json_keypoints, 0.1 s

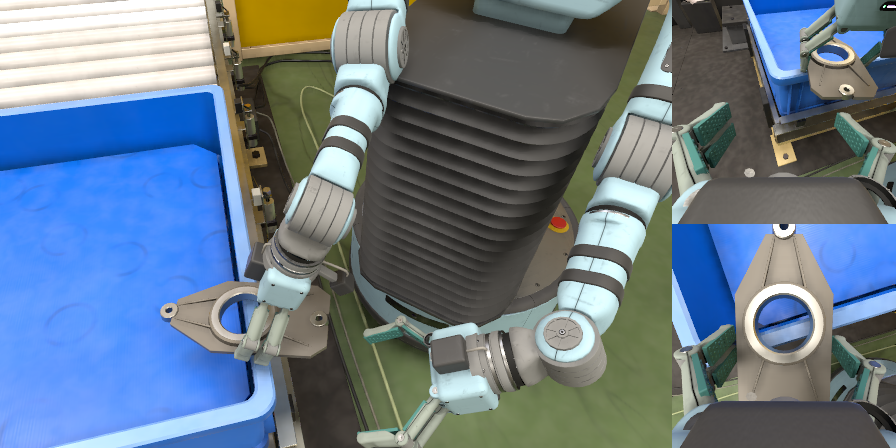R 536 -141 433, 17 -33 -93, -89 -46 0, 112. L 557 36 453, 41 -77 -50, -88 -47 1, 120. Camera 799 131 1011, -59 -34 -73, -51 86 1
{"right": {"points": [515.2, -101.3, 544.6, 594.2, -110.8, 433.3, 477.5, -171.5, 433.3]}, "left": {"points": [508.4, 128.5, 512.3, 495.3, 3.3, 453.5, 618.7, 69.5, 451.9]}}

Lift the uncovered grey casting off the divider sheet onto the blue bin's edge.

{"right": {"points": [515.0, -101.5, 544.1, 582.0, -117.4, 432.9, 489.7, -165.3, 432.8]}, "left": {"points": [510.0, 124.8, 512.0, 496.8, -0.5, 453.4, 620.6, 64.9, 453.0]}}
